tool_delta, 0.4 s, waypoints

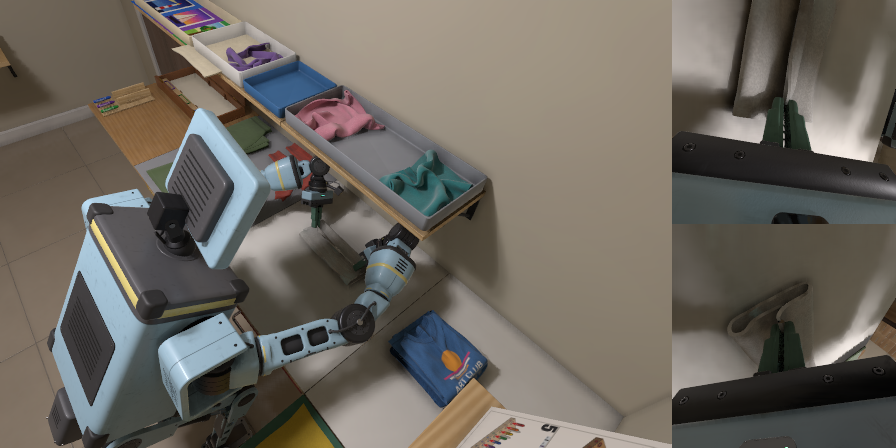R 107 1032 720, -57 82 5, -69 -44 -58, 3. L -37 1032 901, -5 82 -58, -69 -45 -57, 4. Base. Camera 1831, 3 75 66, 100 -3 0

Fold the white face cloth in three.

R497489494494501503497 L503487493494499497497 B500500500
